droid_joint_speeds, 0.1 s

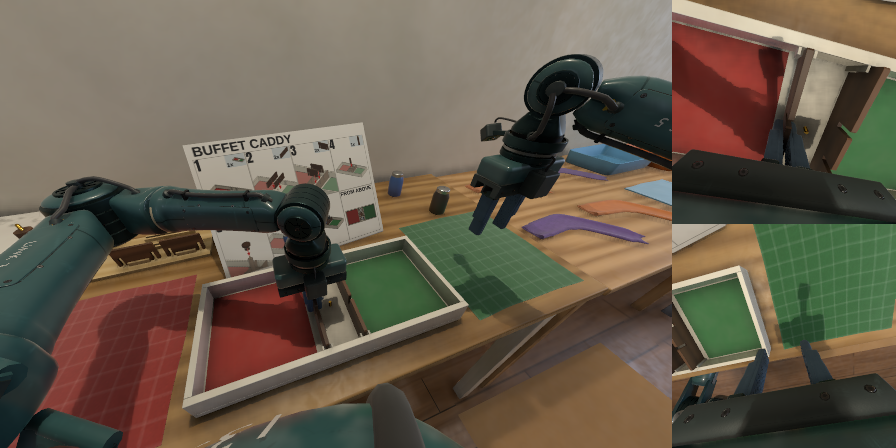R joints 103 40 -84 93 -79 103 -155, 476 -187 173, 0 0 -100, 50 -87 0, 45. L joints 85 38 -85 124 87 -94 116, 347 107 36, 0 0 -100, 50 -87 0, 5. Torso joints 252. Base. Camera 114 17 414, 78 16 -61, 20 -98 0

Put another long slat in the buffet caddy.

[0.00, -0.01, 0.00, -0.02, 0.00, 0.00, -0.01, 0.59, -0.08, 0.00, -0.06, -0.02, -0.11, 0.06, -0.02, 1.00, -0.003, 0.000, 0.000, 0.00]
